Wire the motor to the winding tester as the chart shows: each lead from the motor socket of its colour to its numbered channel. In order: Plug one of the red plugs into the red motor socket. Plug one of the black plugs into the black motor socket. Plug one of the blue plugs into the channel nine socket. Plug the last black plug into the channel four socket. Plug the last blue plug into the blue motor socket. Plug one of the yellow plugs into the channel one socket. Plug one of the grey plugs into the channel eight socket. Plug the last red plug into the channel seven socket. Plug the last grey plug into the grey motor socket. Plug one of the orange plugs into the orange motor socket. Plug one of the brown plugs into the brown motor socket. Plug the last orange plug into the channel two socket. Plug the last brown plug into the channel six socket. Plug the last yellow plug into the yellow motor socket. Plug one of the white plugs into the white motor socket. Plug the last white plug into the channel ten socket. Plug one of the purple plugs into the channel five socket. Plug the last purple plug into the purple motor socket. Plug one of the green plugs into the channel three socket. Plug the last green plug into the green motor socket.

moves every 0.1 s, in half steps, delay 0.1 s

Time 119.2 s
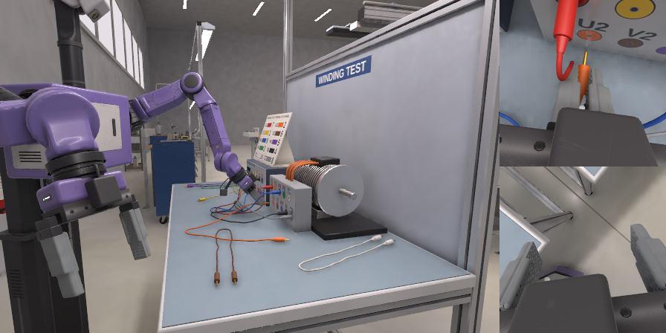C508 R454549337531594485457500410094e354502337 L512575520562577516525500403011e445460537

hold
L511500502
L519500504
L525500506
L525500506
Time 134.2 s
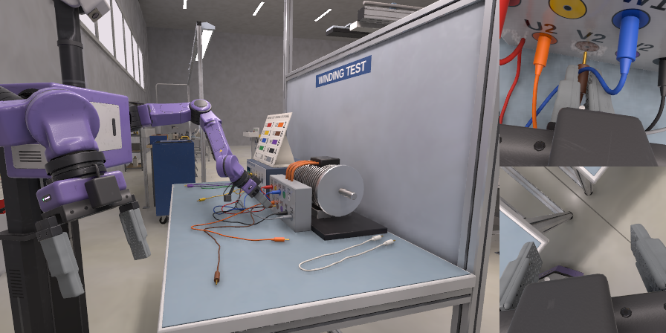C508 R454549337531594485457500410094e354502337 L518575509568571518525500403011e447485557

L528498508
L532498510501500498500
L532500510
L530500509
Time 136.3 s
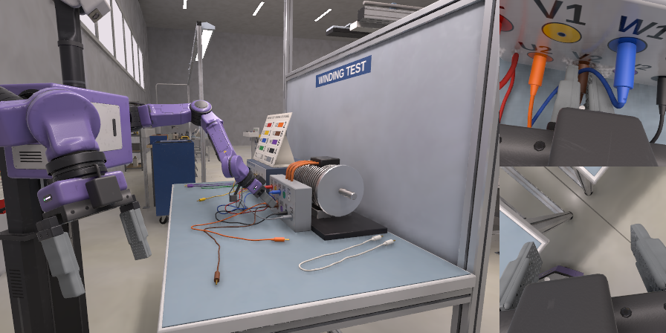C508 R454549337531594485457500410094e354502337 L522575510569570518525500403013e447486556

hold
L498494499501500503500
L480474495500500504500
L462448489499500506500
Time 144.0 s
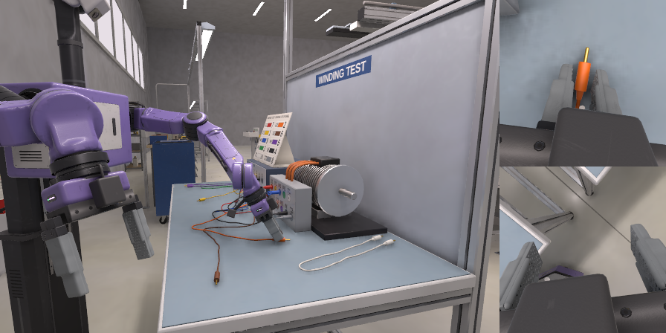C508 R455549337531594486458500409094e355501337 L523585453550587498495501400022e449500514

hold
hold
hold
hold
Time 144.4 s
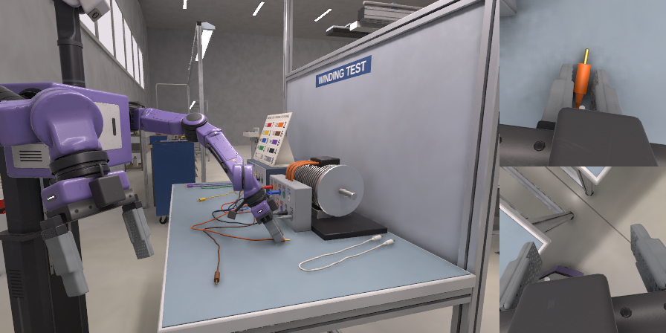C508 R455549338531594486458500409094e355501337 L523585453550586498494500400022e449501514

L499500502500500500478
hold
hold
hold
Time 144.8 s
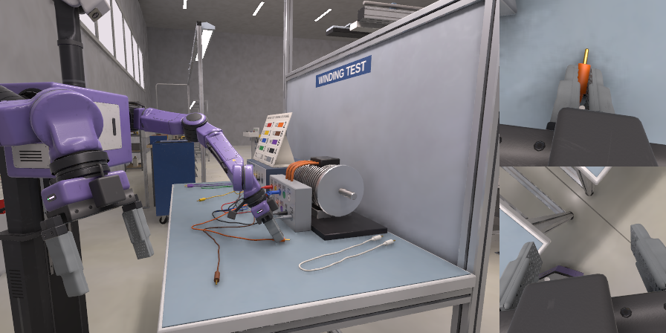C508 R455549338531594486458500409094e355501337 L523585453550586498494500400011e449501514

L496484502
L485454505
L478420517500498500500e514438550
L474396536499496502500e514424569
L478384557499494502500
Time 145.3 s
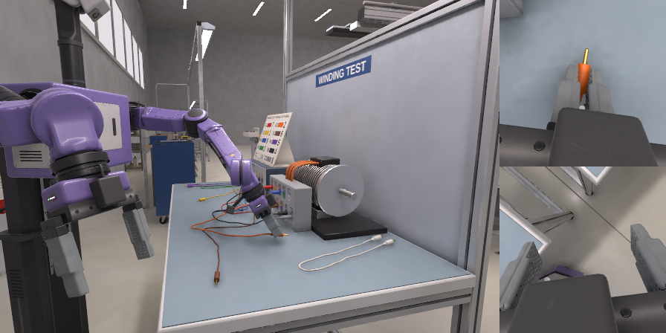C508 R455549338531594486458500409094e355501337 L521580454551586497494500400011e451495518

L479384574499492502500
L478400592501490503500
L474424610502490501500e483432606
L469450626502490501500e477454617
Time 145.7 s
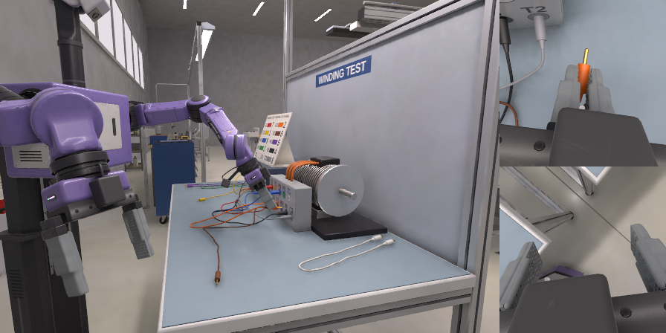C508 R455549338531594486458500409094e355501337 L517561464551586499498500400011e451481532

L467474636502490501500e469468621
L467488641501490503500e462480622
L467498644501490503500e454488619
L467500641501492503500e447494615
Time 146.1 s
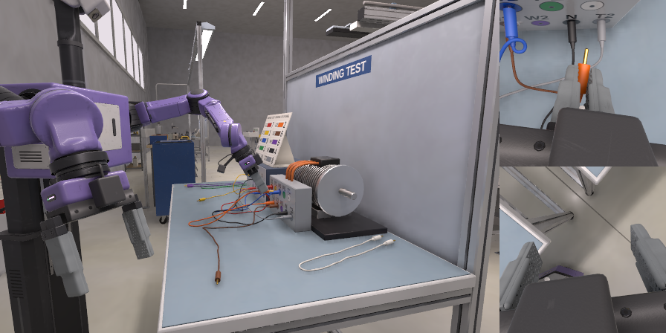C508 R455549338531594486458500409094e355502337 L512554486551586502504500400011e446474552

L467502641502492501500e438500615
L467500641500492500500e430510612
L466502643500490500500e423520608
L466502643500490500500e414526605
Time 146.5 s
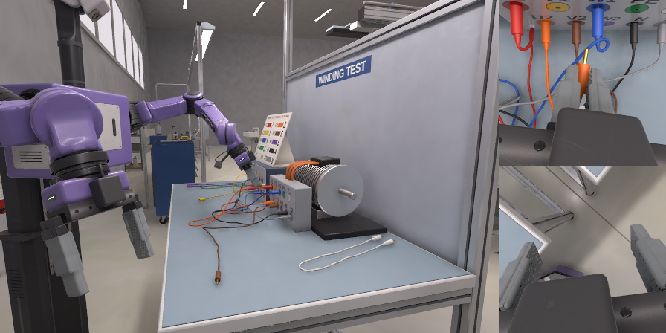C508 R455549338531594486458500409094e355502337 L506554509550586504508500400011e436474571

L466502643502490501500e406532598
L466502643502492501500
L466502643502492501500
L466500643500492500500
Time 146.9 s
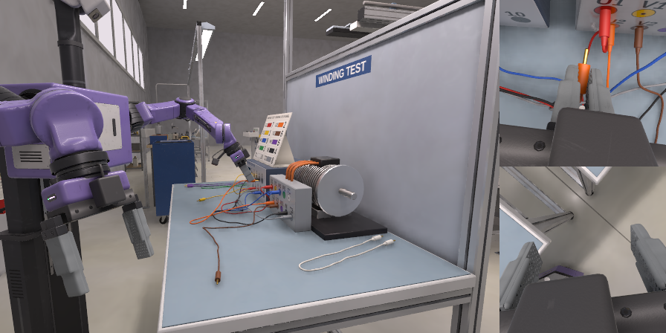C508 R455549338531594486458500409094e355502337 L501554532550586506513500401011e421479588

L466500643500490500500
L466502643502490501500
L467502641502490501500
L467504641502492501500
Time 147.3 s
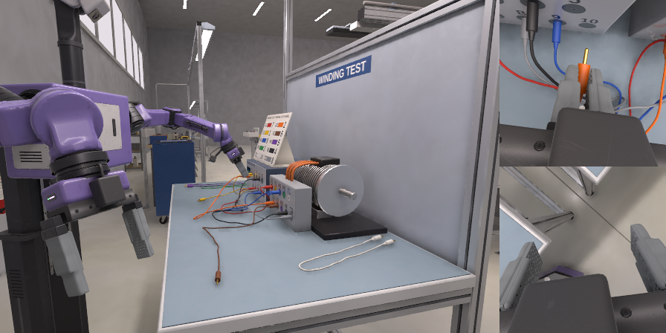C508 R455549338531594486458500409094e355502337 L495554556550586508518499402011e401489600

L466502643502492501500e399566512
L476510637502492501500e421554504
L493522624502492501500e455526501
L515532595e491508499
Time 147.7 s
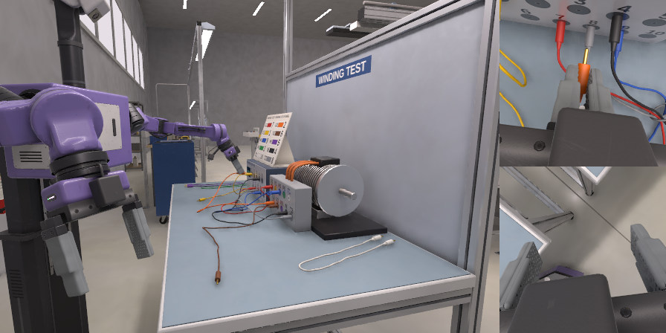C508 R455549338531594486458500409094e355502337 L490555579549586511522500402011e384501602

L528536561500496500500
L530528532
hold
hold
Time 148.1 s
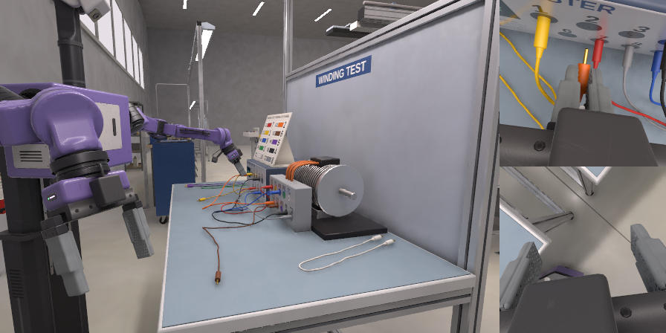C508 R455549338531594486458500409094e355501337 L493560591548587512525500403011e385501602

hold
L500500500
hold
hold
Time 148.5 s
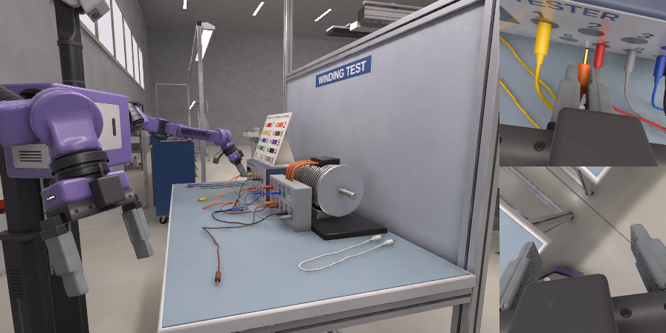C508 R455549338531594486458500409094e355501337 L494561592549587512525500403011e386500602

L509500501
L517500503
L523500504502500501500
L525500506
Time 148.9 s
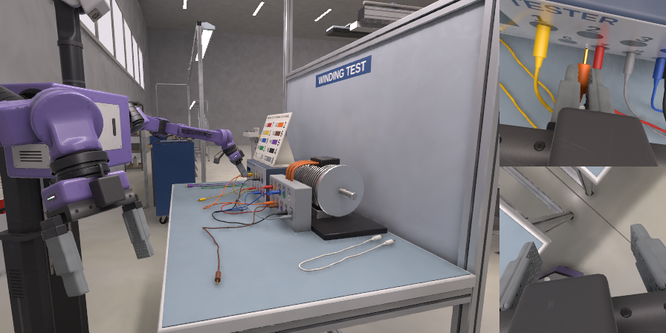C508 R455549338531594486458500409094e355501337 L495561592549587512525500403011e387499602

R500500500 L525500506
L525500506
L525500506
L528500508
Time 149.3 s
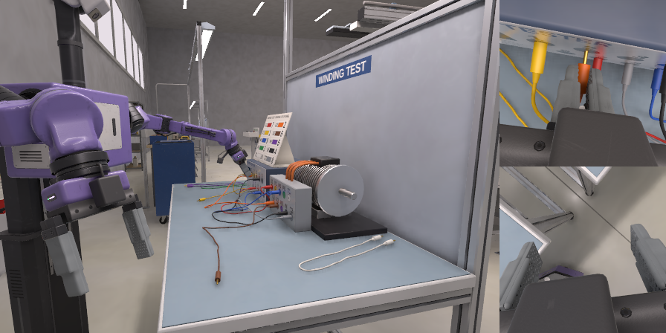C508 R455549338531594486458500409094e355501337 L499561593548587513525501403011e392496602

L528500508499500497500
L528500508
hold
hold
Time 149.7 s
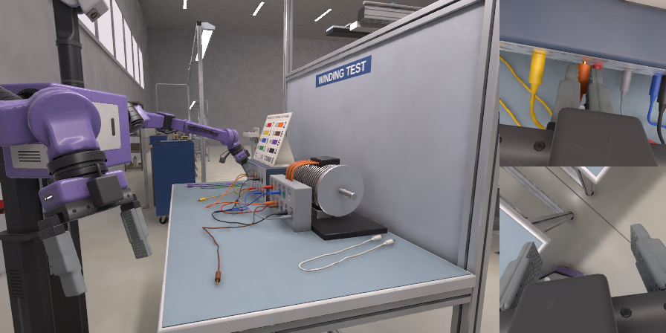C508 R454549338531594486458500409094e355501337 L501561594548587512524500403011e396493601

L517500506
hold
hold
L505500503
L497502501501498498500
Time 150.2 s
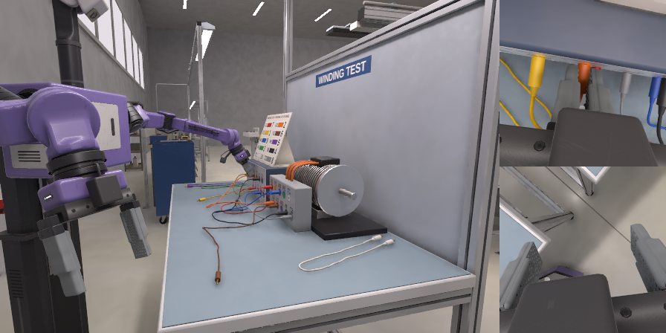C508 R454549338531594486458500409094e355501337 L502561594547587512524500403011e396493601

L496500500
hold
R500500500 L496500500
hold
R502500501 L496500500
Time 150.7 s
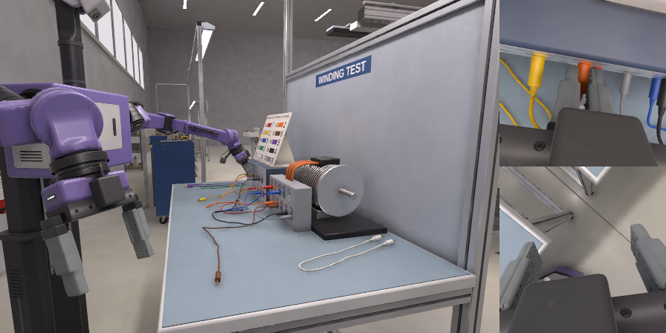C508 R455549338531594486458500409094e354501337 L502561594548587513525500403011e395494601

hold
hold
hold
L496500500500500500511
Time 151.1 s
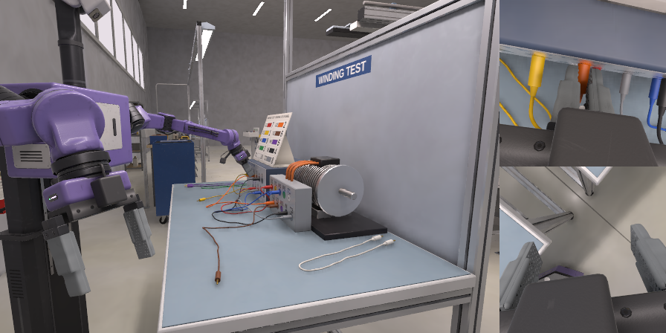C508 R455549338531594486458500409094e355501337 L502561594548587513525500403011e394494601

hold
hold
hold
R498500499 L491486495
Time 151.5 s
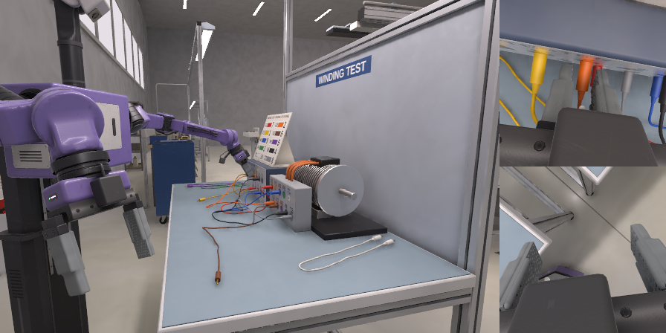C508 R455549338531594486458500409094e355501337 L501561594548587513525500403022e394495602

L475462487500502500500
L452450467500510500500
L433458437500522500500
L432478403500534500500
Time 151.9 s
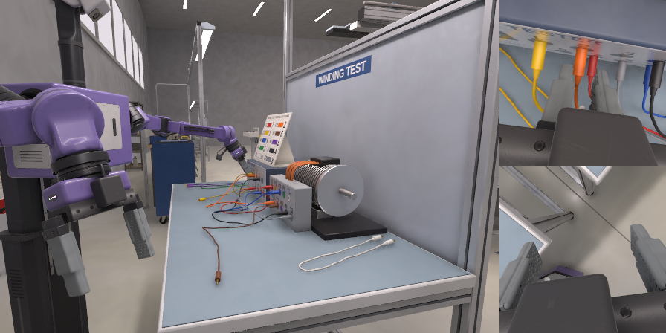C508 R455549338531594486458500409094e355501337 L496555591549587511522500403022e389498602

L449494376501540498500
L468504359500542496500
L485508351500544496500
L491510348499544495500
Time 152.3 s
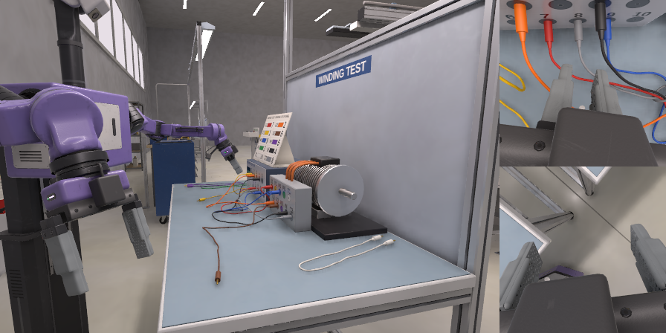C508 R455549338531594486458500409094e355501337 L488554571552586501501501400022e382503602

L494510347499544495500
L494512347497544493500
L494510347497544493500
L494510347497544493500
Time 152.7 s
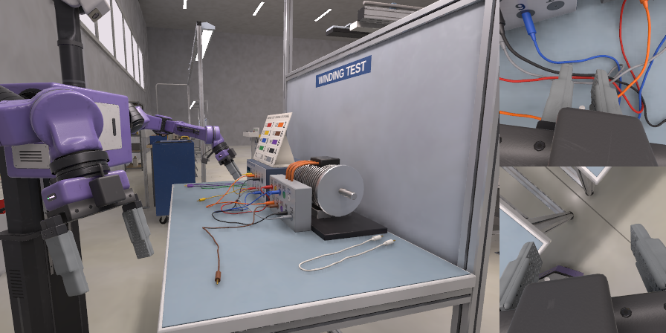C508 R455549338531594486458500409094e355501337 L488556545553584488476501403022e390497602

L494510347497544493500
L493510349497544493500
L493510349494544494500
L491510348494544494500
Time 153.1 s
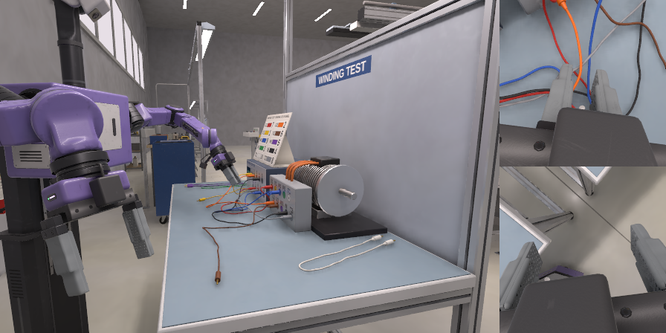C508 R455549338531594486458500409094e355501337 L487557521551582474453501412022e407486598

L492510346493544496500e603462426
L492510346494544494500e598474422
L492510346494544494500e594484414
L489508347493544496500e587490410
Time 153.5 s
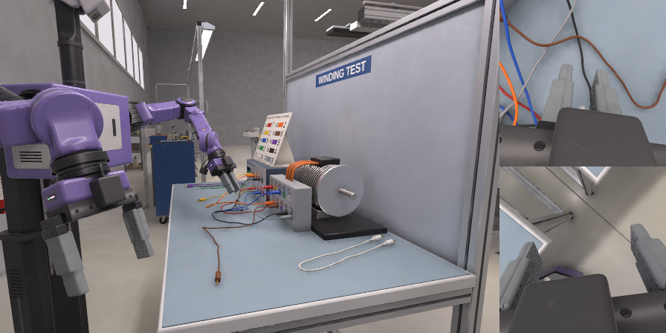C508 R455549338531594486458500409094e355502337 L486559495545579460433501426022e424479586

L489510347493544496500e580492401
L488508348493544496500
L491508348493544496500
L490508349493544496500
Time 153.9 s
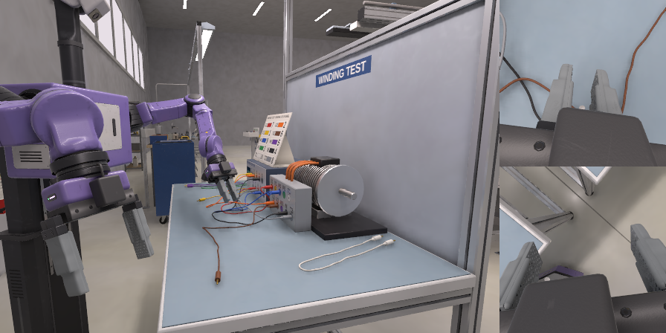C508 R455549338531594486458500409094e355502337 L485561470535577447417500445022e438477570

L488508348492544498500
L488508348492544498500e542508376
L490506349490542497500e535544395
L490510349490542497500e529588417
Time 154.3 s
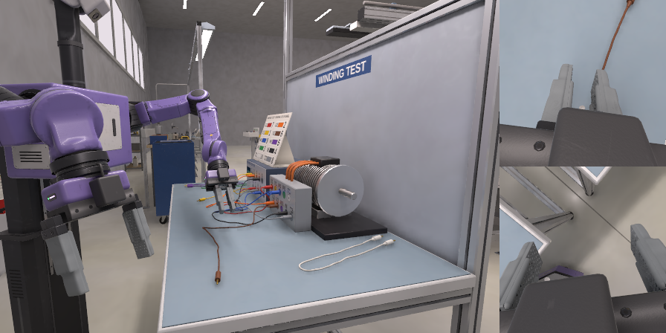C508 R455549338531594486458500409094e355502337 L483562446522575438406500467022e447475549

L491516352492540498500e523616418
L492528362492538498500e511620411
L491546378493530500500e500616407
L494556405496520500500e490596419
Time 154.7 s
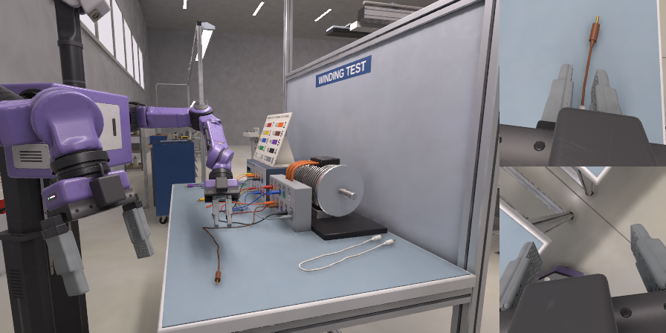C508 R455549338531594486458500409094e355501337 L482566422508572431401500489022e452491534

L495558434496510500500e487574436
L499544462
hold
hold
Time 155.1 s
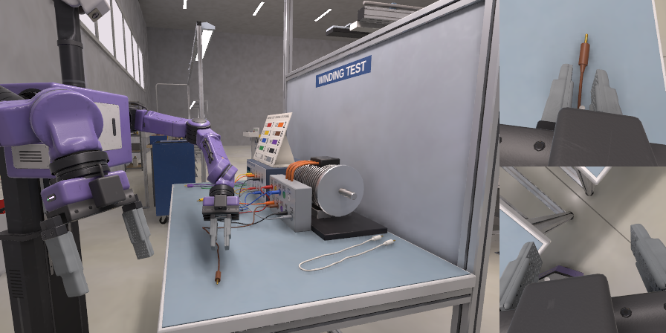C508 R455549338531594486458500409094e355501337 L481574411503571430400500496022e450505523

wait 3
L500500500
hold
L503500499
hold
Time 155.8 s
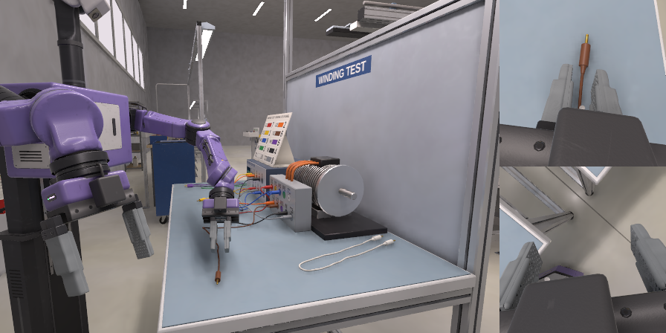C508 R455549338531594486458500409094e355501337 L481575411503571429400500496022e450506522

hold
hold
L498514485
L495530469500498500500
L495542455500496500500
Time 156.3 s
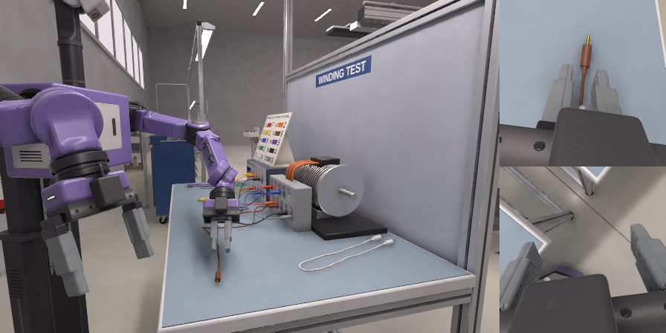C508 R455549338531594486458500409094e355501337 L482575410503571429400500496022e450506521

L497546451
L500538458
L501530468
L501518482
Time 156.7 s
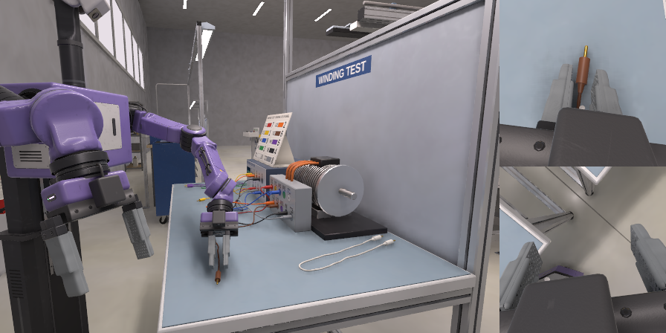C508 R455549338531594486458500409094e355501337 L481583402504571429400500494022e446512512

hold
hold
hold
hold
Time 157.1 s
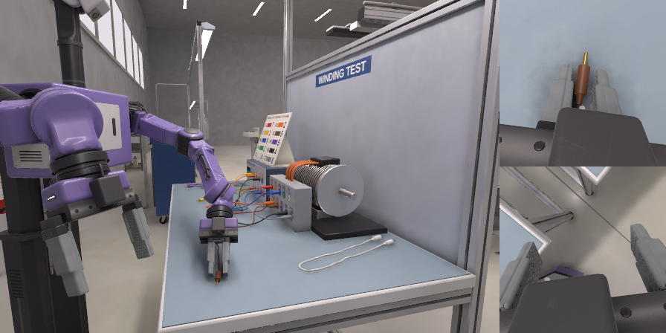C508 R455549338531594486458500409094e355501337 L481585400504571429400500494022e445514509

L500498500500500500478
hold
hold
hold
L501496503
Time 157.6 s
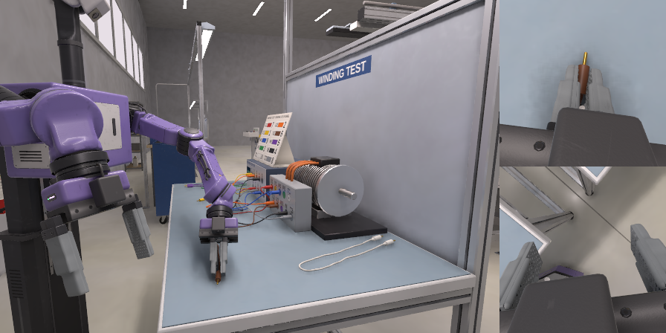C508 R455549338531594486458500409094e355501337 L481585400504571429400500494011e445514509

L500474519500498500500
L500450539500494500500
L499442576500484500500e541404579
L498452604500474500500e536374584
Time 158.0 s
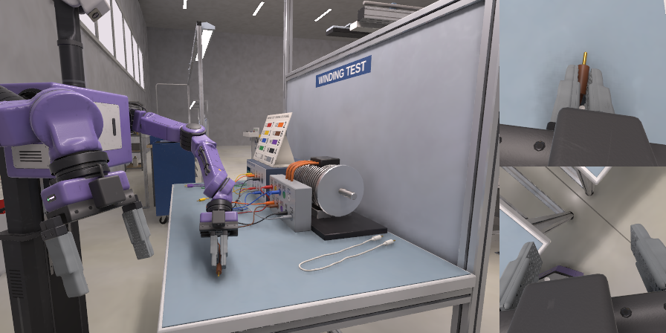C508 R455549338531594486458500409094e355501337 L482580404506571429400501492011e447510512

L495470609500472500500e521360555
L486484597500476504500e497340501
L488492586501480505500e471334440
L497494591502478504500e450342416
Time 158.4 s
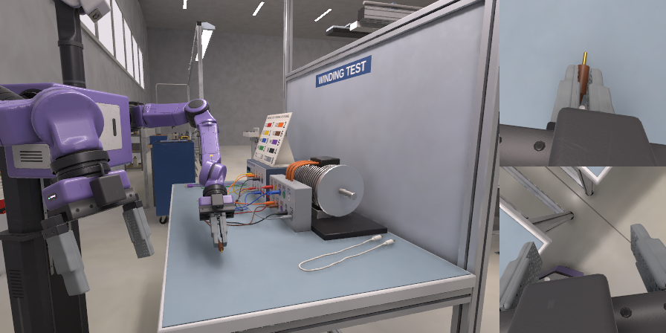C508 R455549338531594486458500409094e355501337 L480575420516570430403500477011e451487521

L506492614503470499500e440366425
L509492636501462498500
R501498503 L509490652501458498500
L507492656501458498500
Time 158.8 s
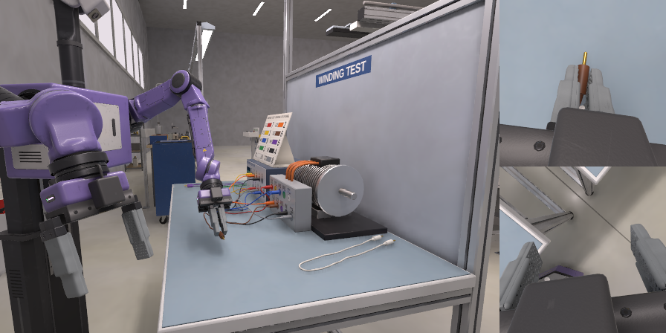C508 R455549337531594486458500409094e355502337 L480574438526571434408499462011e443464510

L504492652501458498500
R498500499 L502494648501458498500
L499494649501460498500
L498494651503460499500
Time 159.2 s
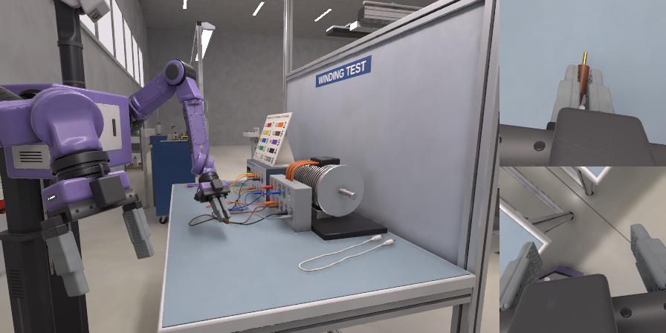C508 R455549338531594486458500409094e355502337 L480572463542571443419500441011e438454510

L495494651502460501500
L496494650500460500500
L496494650500460500500
L496494650501460498500
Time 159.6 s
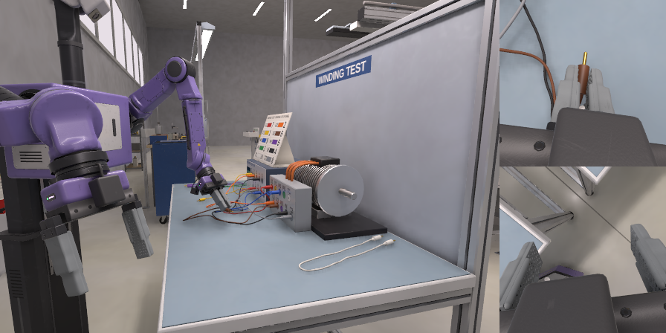C508 R455549338531594486458500409094e354502337 L480571488553571454435500424011e437450516

L496494650500460500500
L495494651500460500500
L495494651500460500500e500492551
L494494650502460501500e498494550
